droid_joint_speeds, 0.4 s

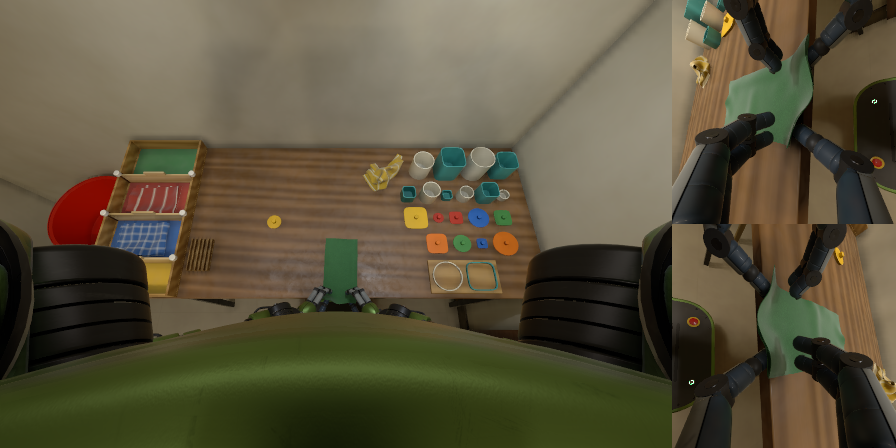R joints -68 -39 97 14 -37 39, 187 -53 30, 60 50 -62, 72 -1 70, 19, tips 0 -18 146, 12 18 146, -12 18 147. L joints -70 -37 96 12 -39 41, 190 34 30, 60 -50 -62, -72 0 -69, 19, tips 0 19 146, 12 -18 147, -12 -18 147. Torso joints 806. Base. Head 0 69. Camera 86 0 986, 36 0 -93, 0 -100 0

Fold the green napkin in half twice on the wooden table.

[-0.16, 0.02, -0.05, -0.09, 0.06, 0.21, 0.97, 0.000, 0.015, 0.000, 0.000, -0.014, 0.000, 0.000, -0.014, 0.000, -0.12, 0.01, -0.04, -0.06, 0.05, 0.16, 0.96, 0.000, -0.015, 0.000, 0.000, 0.014, 0.000, 0.000, 0.014, 0.000, 0.000, 0.000, 0.000, 0.000, 0.00, 0.00]
